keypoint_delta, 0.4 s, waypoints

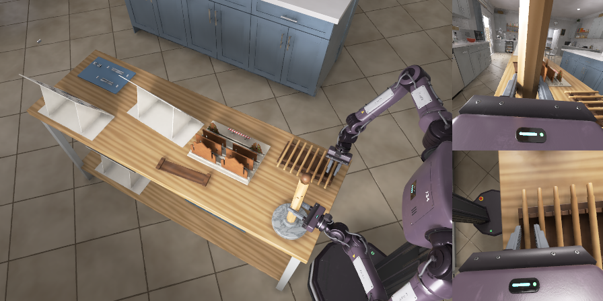R 495 1475 820, -22 88 -41, -87 1 49, 27. L 259 1333 580, -81 0 59, 59 0 81, 38. Base. Camera 2375, -2 84 54, 100 2 0

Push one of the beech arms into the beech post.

R497514492498500500499499500 L501504499495501493506500509 B500500500
